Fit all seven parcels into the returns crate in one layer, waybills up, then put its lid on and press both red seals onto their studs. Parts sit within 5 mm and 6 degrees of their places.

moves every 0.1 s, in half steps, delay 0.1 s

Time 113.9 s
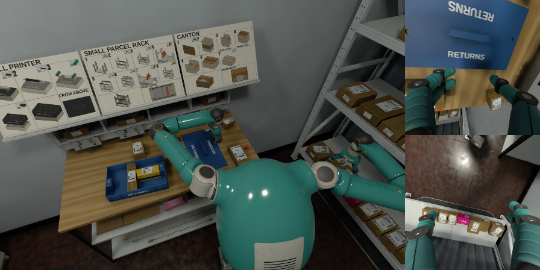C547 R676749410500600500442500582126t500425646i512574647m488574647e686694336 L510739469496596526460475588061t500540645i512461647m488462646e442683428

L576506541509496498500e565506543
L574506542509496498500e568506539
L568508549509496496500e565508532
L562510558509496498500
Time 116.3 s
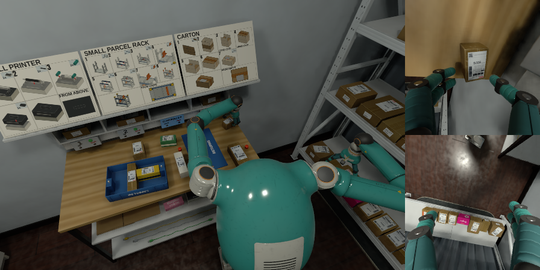C547 R676749410500600500442500582126t500425646i512574647m488574647e686694336 L539748513498593536448468580061t500540645i512461647m488462646e482692444

L491510515489496494500
L492512513489496492500
L495516507491496492500
L497518504491498494500
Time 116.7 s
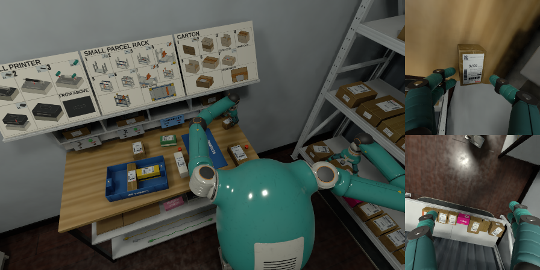C547 R676749410500600500442500582126t500425646i512574647m488574647e686694336 L537750516501596528444477580061t500540645i512461647m488462646e485693445

L498520502493500495500
L498522500493500495500
L498520502493498495500
L500514502494498497500
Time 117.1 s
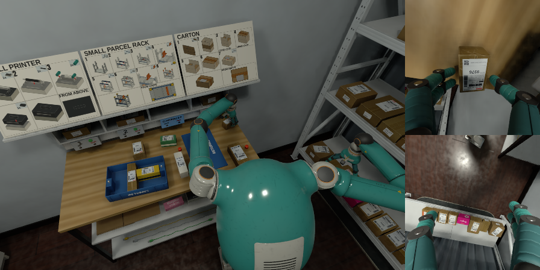C547 R676749410500600500442500582126t500425646i512574647m488574647e686694336 L537755516505597522443484581061t500540645i512461647m488462646e487696445

L500510500496500497500
L500508500496500497500
L500506502
hold
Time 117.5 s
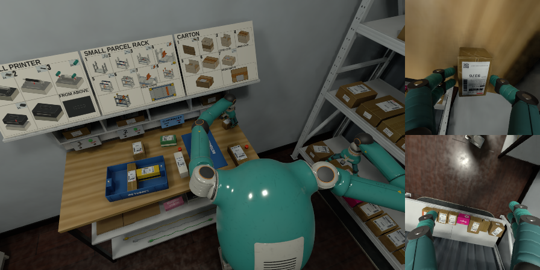C547 R676749410500600500442500582126t500425646i512574647m488574647e686694336 L537757516507598519442488581061t500540645i512461647m488462646e488697445

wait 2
Lt500495500i500505500m500505500
hold
Lt500495500i500505500m500505500
Lt500495500i500505500m500505500
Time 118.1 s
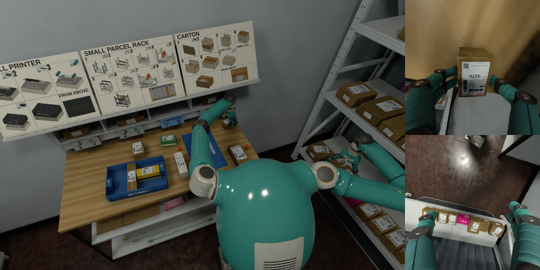C547 R676749410500600500442500582126t500425646i512574647m488574647e686694336 L537757516507598519442488581055t500537645i512464647m488464647e489697445

Lt500495500i500505500m500505500
Lt500495500i500505500m500505500
Lt500499500i500501500m500501500
Lt500489497i500508498m500508498
Lt500479494i500516496m500516496
